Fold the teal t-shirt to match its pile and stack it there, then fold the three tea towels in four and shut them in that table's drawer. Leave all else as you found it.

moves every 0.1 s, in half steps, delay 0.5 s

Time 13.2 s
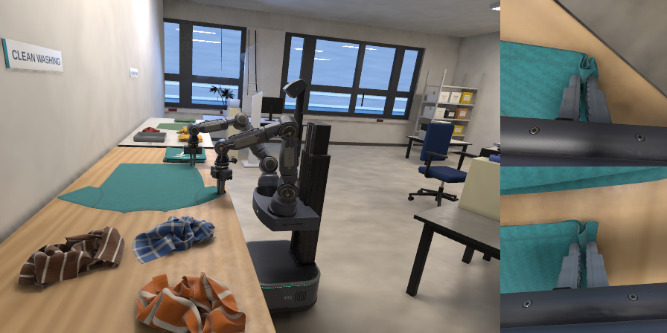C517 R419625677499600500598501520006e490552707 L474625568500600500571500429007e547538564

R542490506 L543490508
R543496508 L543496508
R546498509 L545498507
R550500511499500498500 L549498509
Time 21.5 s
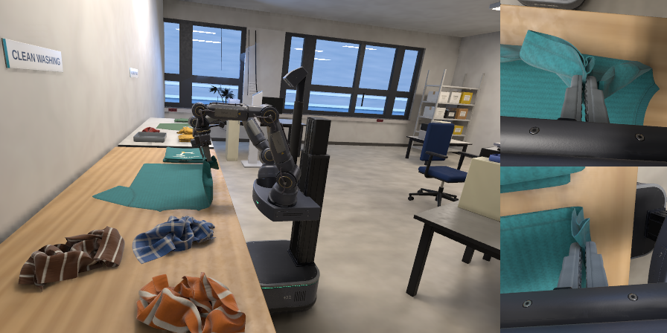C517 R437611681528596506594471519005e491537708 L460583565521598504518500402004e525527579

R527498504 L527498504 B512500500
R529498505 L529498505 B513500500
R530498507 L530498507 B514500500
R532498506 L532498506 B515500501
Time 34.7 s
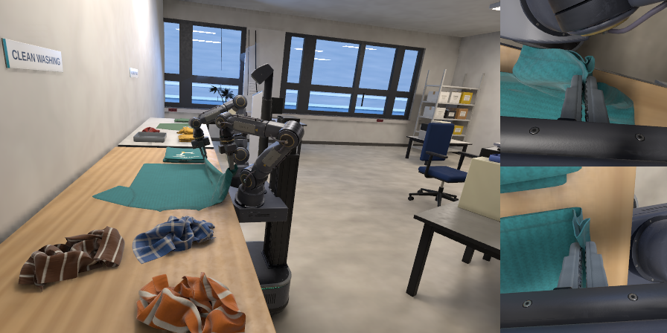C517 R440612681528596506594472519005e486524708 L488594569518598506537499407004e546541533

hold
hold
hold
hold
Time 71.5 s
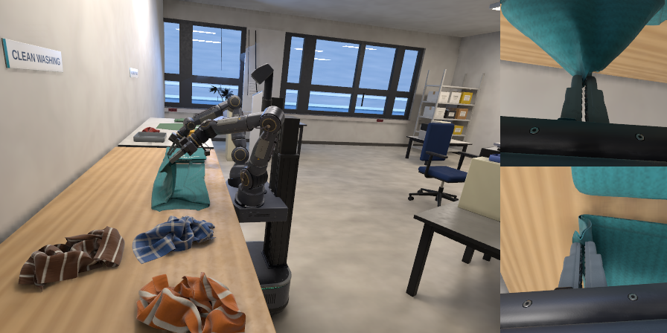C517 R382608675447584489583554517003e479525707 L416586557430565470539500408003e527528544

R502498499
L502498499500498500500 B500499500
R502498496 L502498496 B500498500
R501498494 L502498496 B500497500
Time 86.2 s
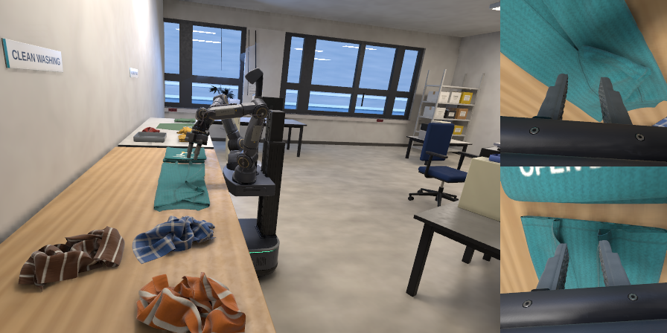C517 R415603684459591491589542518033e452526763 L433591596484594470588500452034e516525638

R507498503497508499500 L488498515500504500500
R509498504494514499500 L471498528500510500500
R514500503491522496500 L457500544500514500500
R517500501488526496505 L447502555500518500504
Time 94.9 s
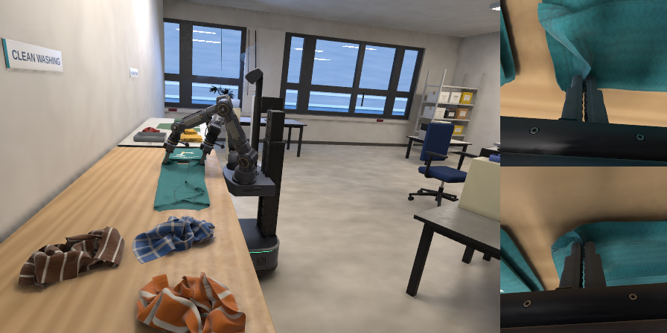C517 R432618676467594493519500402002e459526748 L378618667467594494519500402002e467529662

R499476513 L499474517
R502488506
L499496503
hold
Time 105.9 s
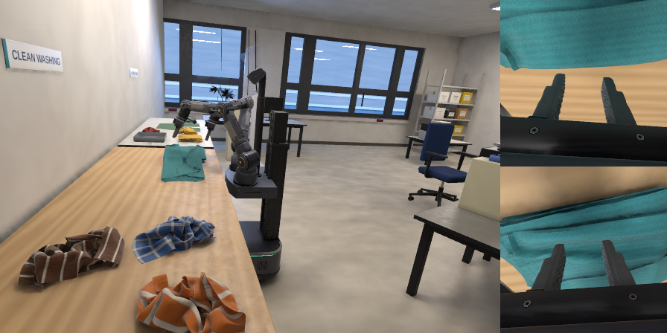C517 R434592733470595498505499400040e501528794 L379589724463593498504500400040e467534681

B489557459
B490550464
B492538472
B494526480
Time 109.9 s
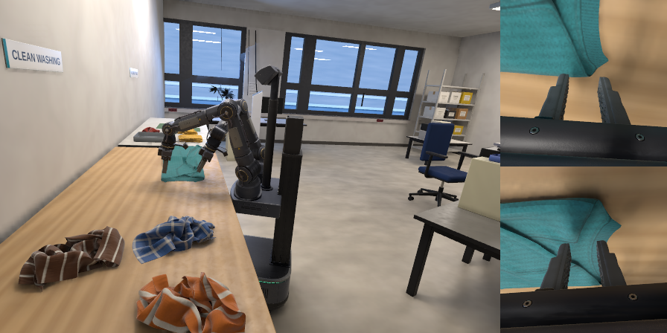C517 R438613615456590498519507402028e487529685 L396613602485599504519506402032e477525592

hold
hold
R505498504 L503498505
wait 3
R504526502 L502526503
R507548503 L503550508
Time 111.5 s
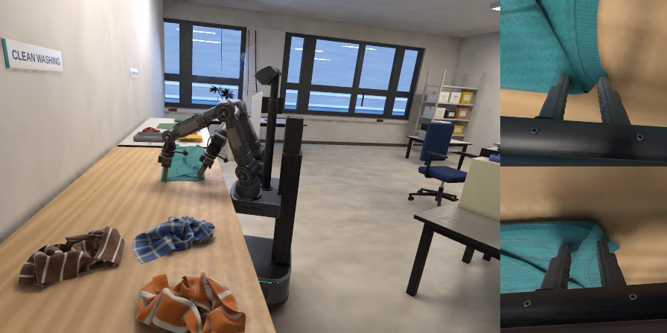C517 R440622615456590497520506402028e486530681 L397623602485599503519506402032e473527593

hold
R502504503500500500496 L500504504500500500495
R502506506500500500492 L500504504500500500490
L502504506500500500490
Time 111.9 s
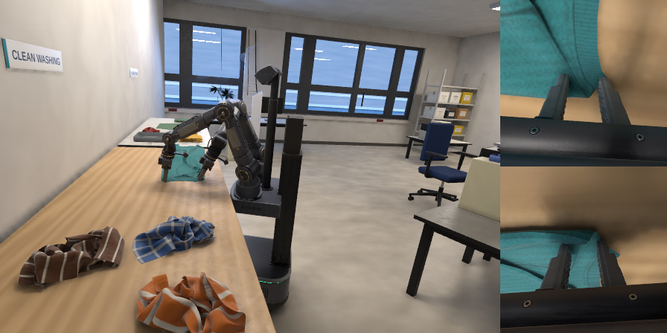C517 R440624615456590497520506402028e486531681 L397624602485599503519506402032e473527593

R500504507502500499490 L500504507500500500490
R501504509 L500504507500500500495
R502504506499500498495 L502502506501500502492
R502504506 L503502508
R502504506500500500496 L502502506500500500496
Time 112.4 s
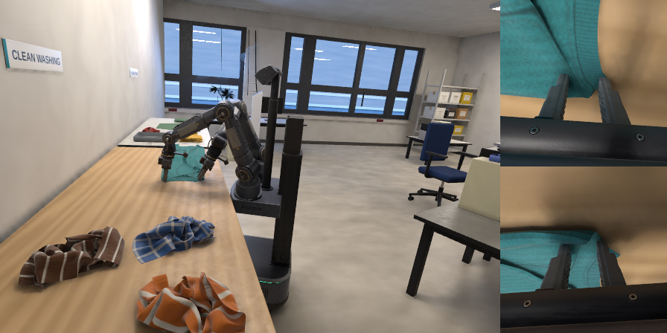C517 R440624615455589496520506402027e486531681 L396625603485599503520506402025e472527593

R500504507 L502502506
R502506506500500500497 L502502506500500500497
R500504507 L503502508
R500504507499502498497 L502502506500500500497
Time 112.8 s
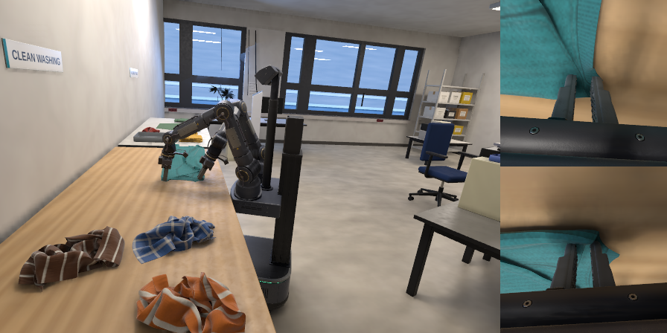C517 R439624616456590497520506402014e486530681 L396625604485599504519506402016e472527594

L502502506
R503506505502500499505 L500502504500500500505
L500502504
hold
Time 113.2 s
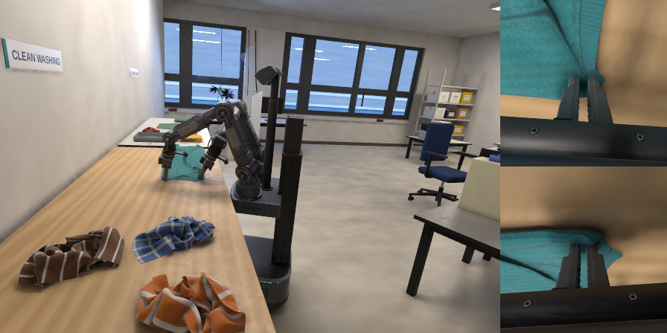C517 R439624617455589496520506402007e486530682 L396625605485599504520507402008e472527594

R503506505500500500495 L502502503500500500495
hold
hold
hold
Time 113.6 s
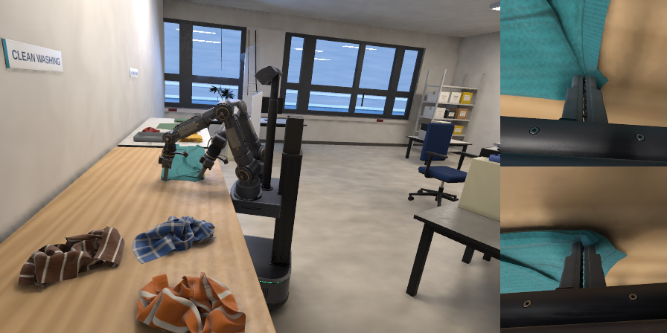C517 R439624617456590497520506402002e486530682 L396624605485599504520507402002e472527594

hold
R502506503
hold
hold
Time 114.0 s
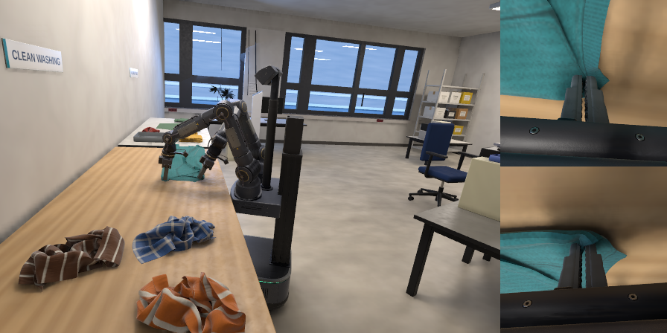C517 R439624617455589496520506402003e487530682 L396625606485599504520507402000e472527594

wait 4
R503500498501500497514 L501494502500500500514
R505496492501500497521 L501484502500498500511
R505490490 L500476500501492497500
R505484490498500501500 L502474499502482496516
R500482493 L500478500504474495500
R500484496496500500510 L501482502506470494514
R499486498 L502484499507468493500
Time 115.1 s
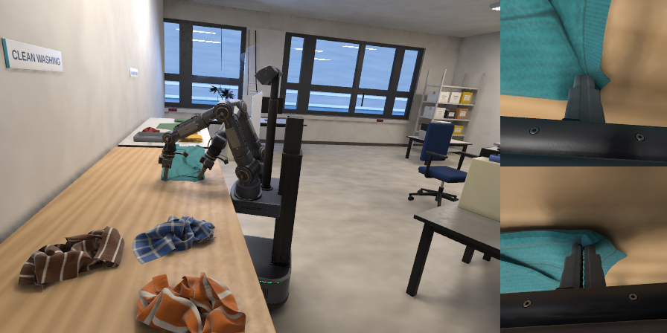C517 R439624617456590497520506402002e486530682 L396624606485599504520507402000e472527594

R499488498 L503486498507468493506
R498488497498500501500 L502488496507468493500
R496488498 L502488499506468491505
R494488499496500500500 L502488499506468491500e493502512
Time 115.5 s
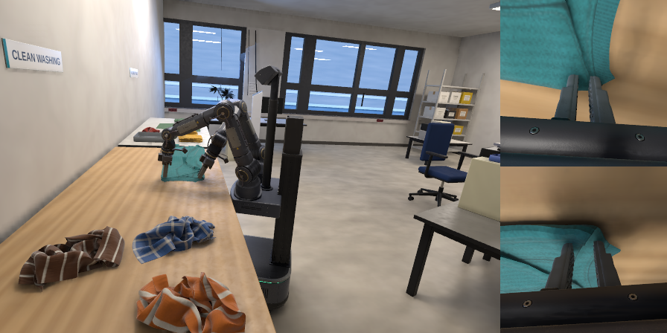C517 R439621615456590496520506402025e487530682 L396619606488599504533508406021e473527595

R494490499496500500505 L501490497507468493505e493502512
R494492499 L502492499507470493500
R494492499498500501503 L501494497507468493505
R496494498497500499500 L503496498507468493500
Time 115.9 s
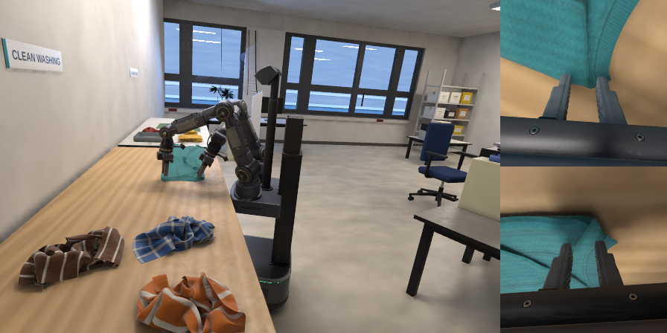C517 R439619614456590495520504402025e487530683 L396617605491599507552510415027e472527595

R495496496 L503498498507468493500
R495498496498500501500 L503498501506468494500
R498500497 L502500499503468493500
R498500497 L503500501504468495500
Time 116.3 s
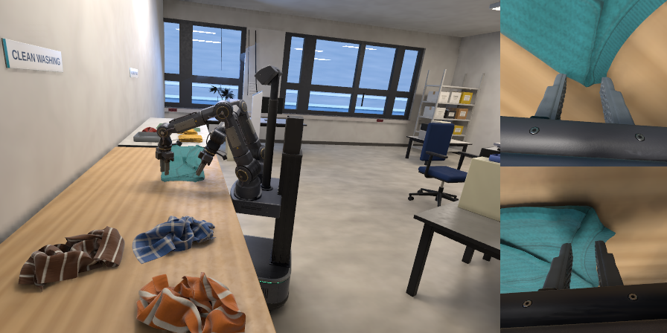C517 R437617614456589493520502402027e487529684 L396615604495599510570511430037e471527597

R497498495 L503498501504466495500
R495498496 L502498499504466495500
R497500495499500503500 L502498499504466495500
R497500495 L503498501504468495500
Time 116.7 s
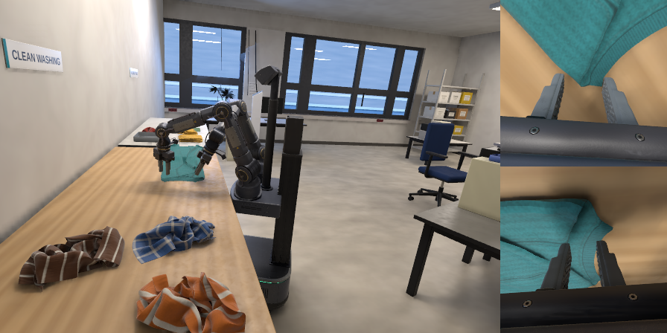C517 R436616613456589491520500402028e486530684 L396615604497599514585510449042e470528597

R498498494 L503498501504468495500
R498498494 L503498501504468495500
R498498494 L501500502504466495500
R498500494 L503502501502466496500
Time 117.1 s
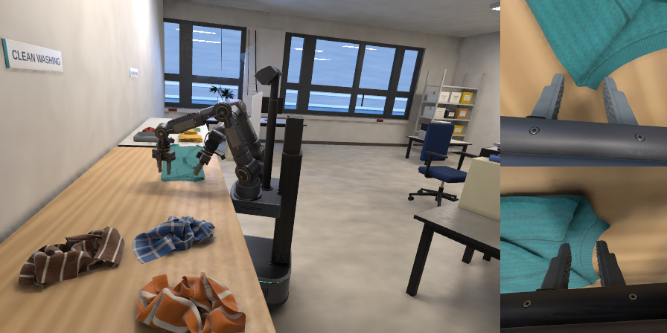C517 R435616612456589491520500402028e486530683 L396615603497599516595507471042e470528598

R498500494 L503502501502470496500
R498498497 L503502501502476496500
R498498497 L502502499502484496500
L501500502502492499500
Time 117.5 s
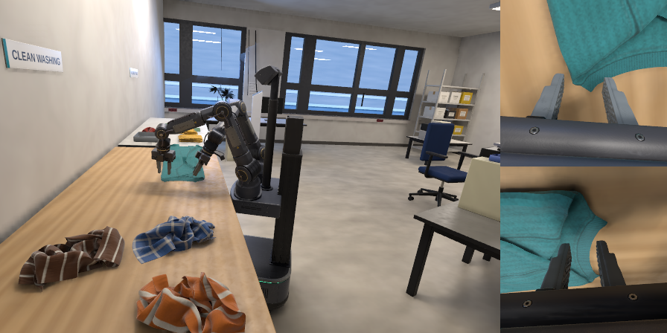C517 R434616610455589491520500402028e485531682 L396615603497598519600504494042e470528599

L501498502500496500500
hold
hold
R502508503 L503510501
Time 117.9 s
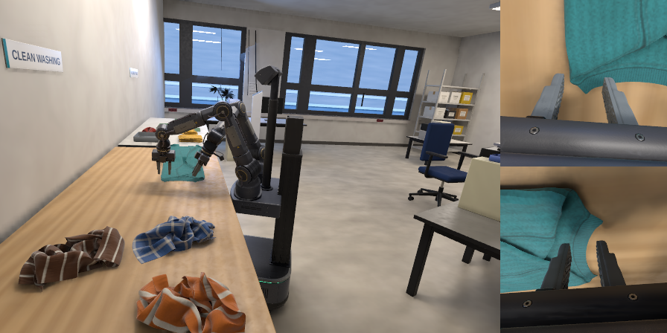C517 R433616609455589491520501402028e485532680 L396616603496598520598501517042e470528600

R502518503 L503522501
R502524503 L501528502
R501522502 L502526503
R502518503 L502522503
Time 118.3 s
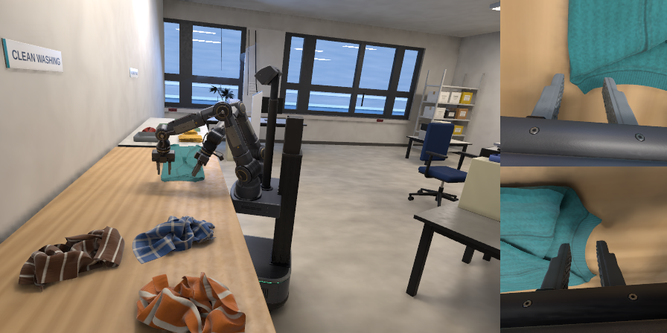C517 R433616608455589491520500402028e484532680 L396616603496598520598500520042e470528600

R504514502 L503516501
R504512502498500501500 L503512501
R503512501 L503512501
R501508502
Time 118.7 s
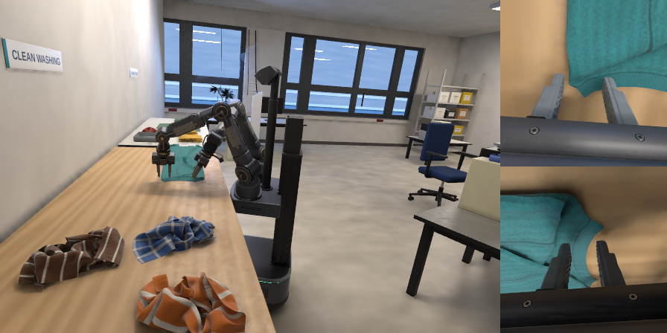C517 R433620609455589491520500402028e484532679 L396620603496598520598500520042e468528600

hold
hold
R502504503500500500497 L504504502500500500495
R502504506500500500492 L507504503500500500489
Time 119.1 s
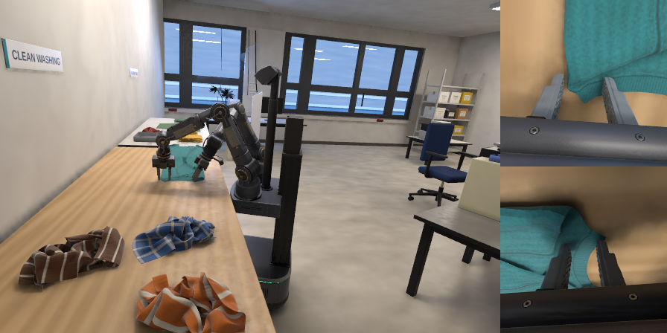C517 R433624609454588491520500402027e484533678 L396624603496598520598500520042e467529601

L509504504
R500504507502500499490 L509504504500500500484
R500504507 L508504502
R500504507500500500497 L508504502500500500494
R501506509 L508504502
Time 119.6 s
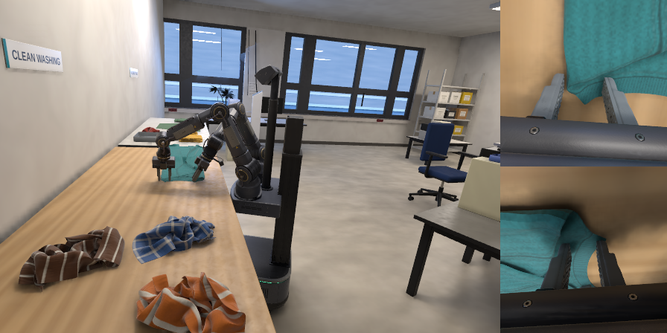C517 R433624609454588490520500402027e484533678 L396625603496598520598500520042e466529601

R501506509502500499496 L508504502498500501495
R499506510 L509504504
R500506507502502499497 L508504502500500500494
R500506507 L509504504
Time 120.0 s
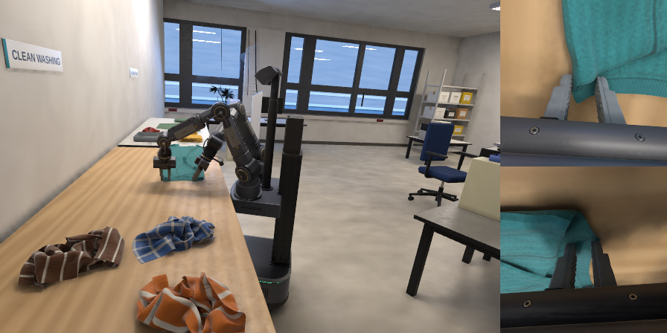C517 R433624610454588491520500402014e484533678 L397625604496598521598500520021e467529600

R500506507500500500497 L508504502500500500497
R501506509 L511504502
R500506507502500499506 L511504502
R500506507
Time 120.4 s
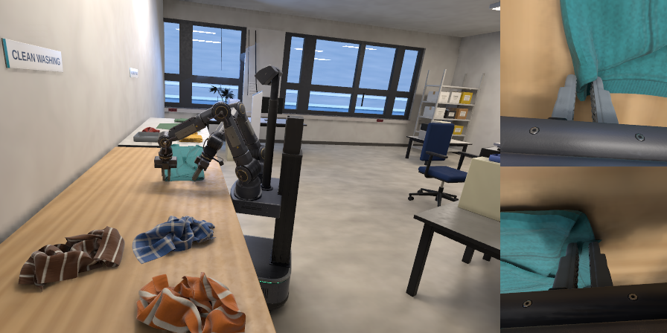C517 R433624611454588491520500402008e484532679 L398625604496598520598500520011e468528600

hold
hold
R500506504500500500495
hold
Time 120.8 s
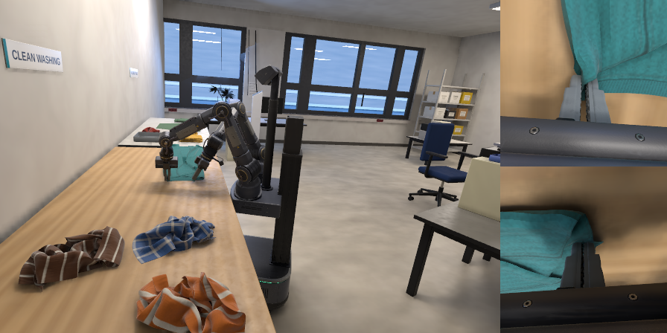C517 R433624611454588490520500402001e484532680 L400625604496598520598500520006e470528600

hold
hold
hold
hold
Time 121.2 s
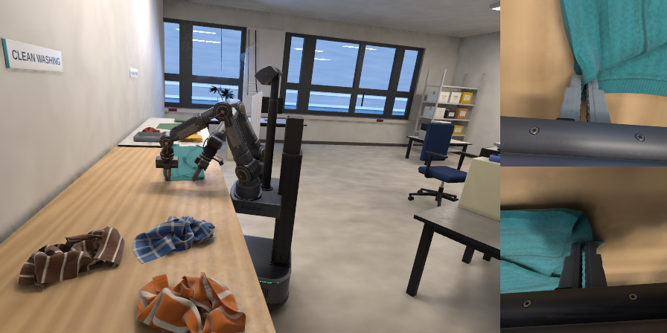C517 R433624611454588490520500402003e484532680 L400625604496598520598500520006e470528600

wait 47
R504492502
R507478503502498499514
R509472504502490496507
R511476502504480495509
R509482504505472492500
R512486504505468492514
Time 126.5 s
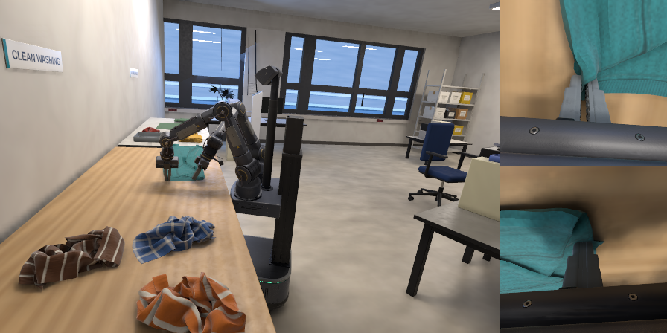C517 R433624612454588490520499402000e484532680 L400625604496598520598500520006e470528600

R512488507505468492500e477504538
R513490506505468492514
R510492505504468491500
R512494504504468491519
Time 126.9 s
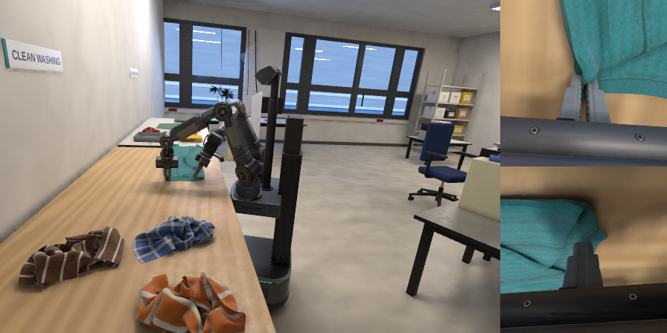C517 R434620612456589489527501404000e484531684 L400625604496598520598500520006e470528600

R510496505504468491500
R510496505505468492503
R509498504506468494500
R509500504507468496500
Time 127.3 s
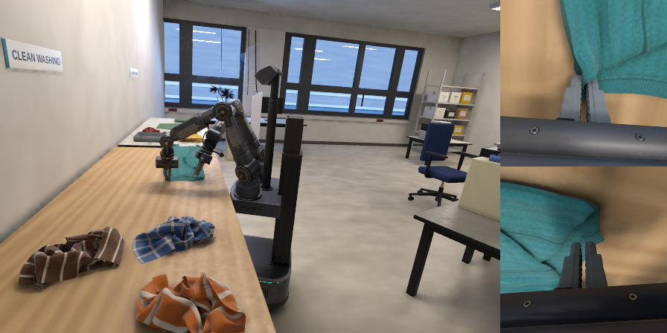C517 R436617613465592483548502412004e480531691 L400625604496598520598500520006e470528600

R508500505506468498500
R509498504506468498504
R512498504507468500500
R510500505509468499500
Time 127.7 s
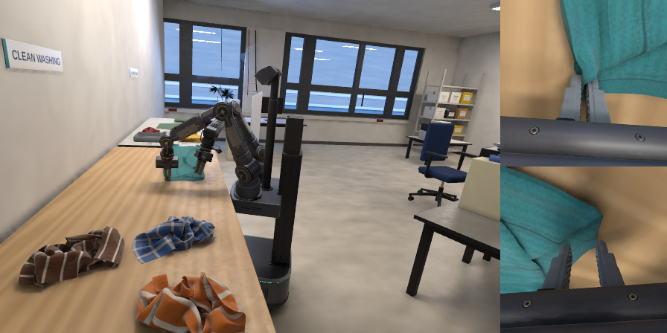C517 R438616614475594478567501426026e476533696 L400625604496598520598500520006e470528600

R510500505509468499500
R509500504507468500505
R511498502507468500500
R509498504507470500500
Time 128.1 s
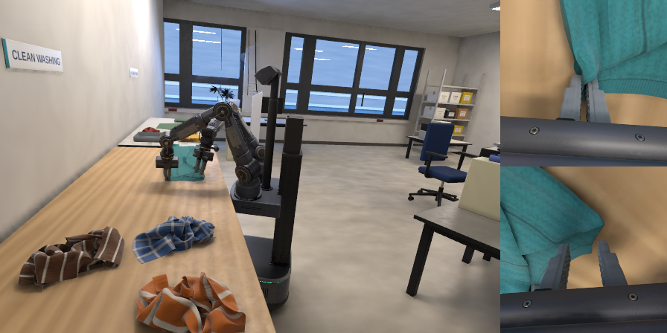C517 R440616614482596478582502443030e472535698 L400625604496598520598500520005e470528600

R508498502507468500500
R507500503507468500504
R507500503509468499500
R507500503509468499500
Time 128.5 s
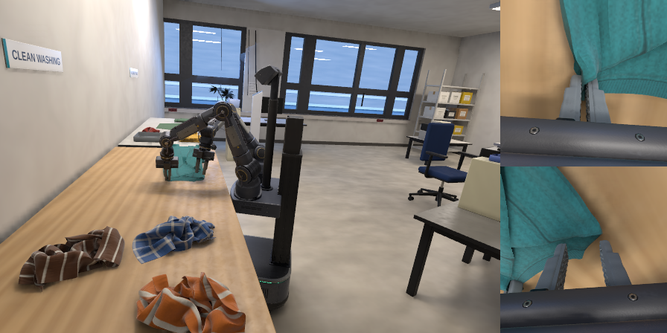C517 R442616615488597480594505467035e469538699 L400625604496598520598500520006e470528600

R506500501507468500500
R504502502506468498503
R501506502506474498500
R501516502504480500500e482518495
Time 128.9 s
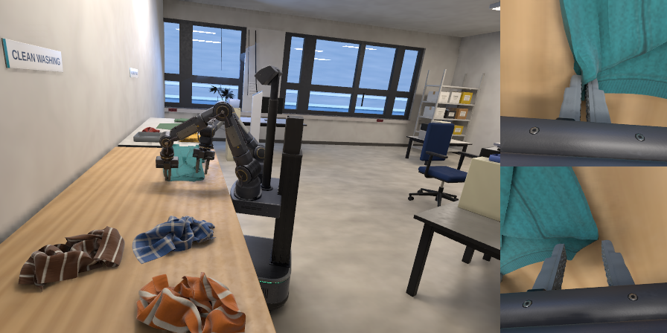C517 R443616616492598483599506490039e467540698 L400625604496598520598500520006e470528600

R503522501503488501500
R503526501
R502524499
R503520501
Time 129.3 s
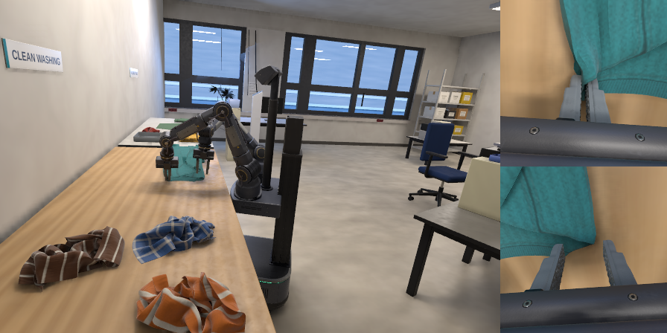C517 R444616616496599487599506510042e465542697 L400625604496598520598500520005e470528600

R503516501
R501514502
R501508502
hold
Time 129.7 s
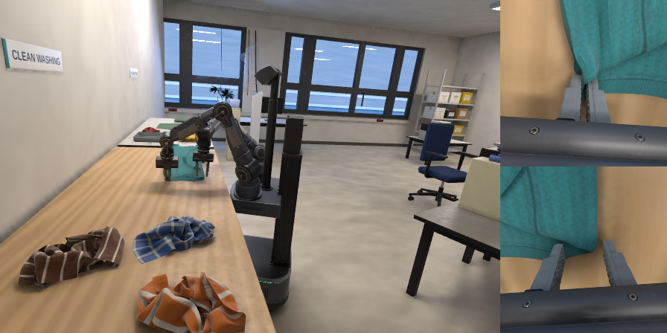C517 R444621616497599489598505520042e462544696 L400625604496598520598500520006e470528600

hold
R500502500500500500495
R498502501500500500490
R496502500
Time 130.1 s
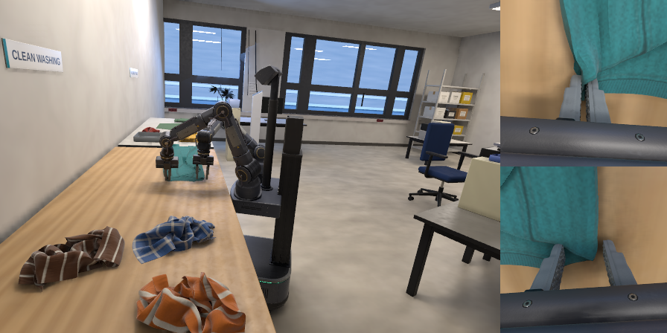C517 R444625616497599489598505520042e461545696 L400625604496598520598500520006e470528600

R494502502500500500484
R494502502
R496502500500500500492
R496502500
R496502500500500500495
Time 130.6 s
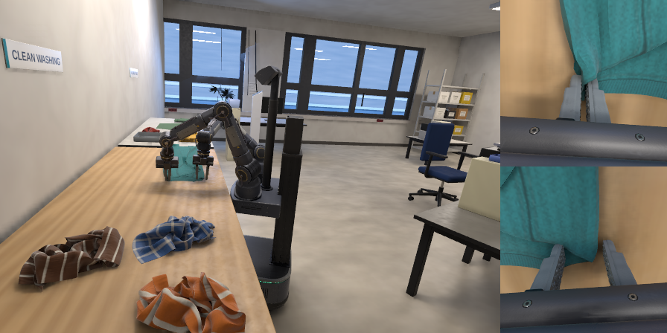C517 R443625615497599489598505520042e461545696 L400625604496598520598500520005e470528600

R496502500
R496502500502500499494
R494502502
R496502500500500500497
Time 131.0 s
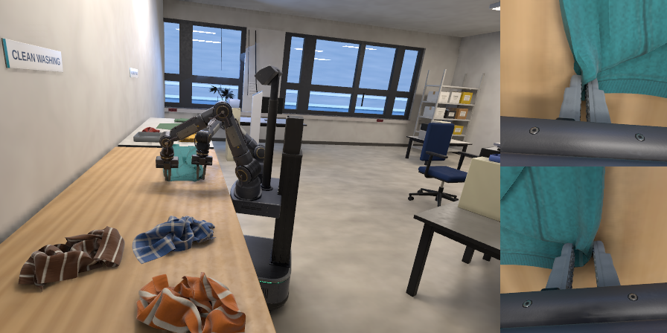C517 R442625615497599489598506520020e461546695 L400625604496598520598500520006e470528600

R496502500
R496502500
R496502500
hold
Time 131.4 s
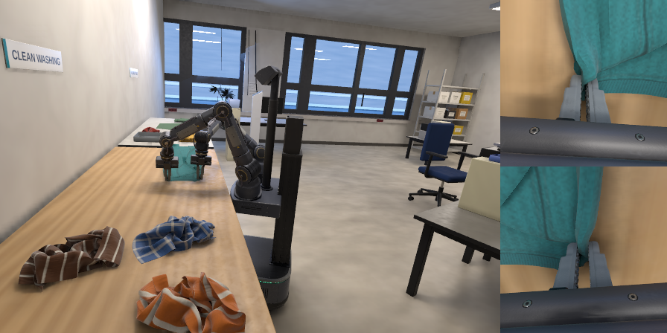C517 R441625615497599489598505520010e461546695 L400625604496598520598500520006e470528600

hold
hold
hold
hold
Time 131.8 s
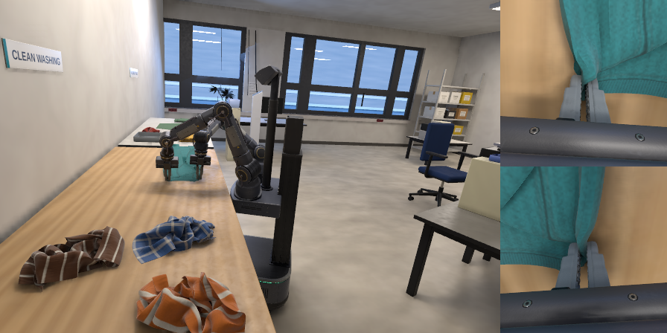C517 R439625615497599489598505520007e460547695 L400625604496598520598500520005e470528600

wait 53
R502490503499500503500 L502490503
R503474505498500508500 L499474506497500499500
R505458508497500514500 L494456509493500500495
R506448513495500515500 L491444513491500501500
R503444519494500513500 L493440519492500503500
R500442526495500510500 L495440525490500504500
R499444532495500510500 L494442532490500504500
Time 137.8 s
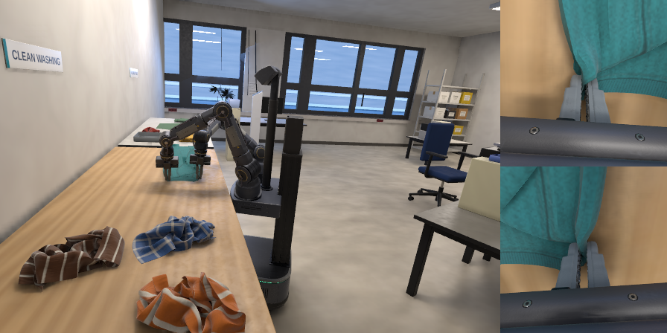C517 R439623615496599489598507520007e460546695 L400624604496598520598500520005e470528600

R498444537495500510500e527478549 L495444537490500504500
R495446541494498509500 L493446538490500504500
R493444545494498509500 L491446541490500506500
R495448544494500509500 L494448542490500506500
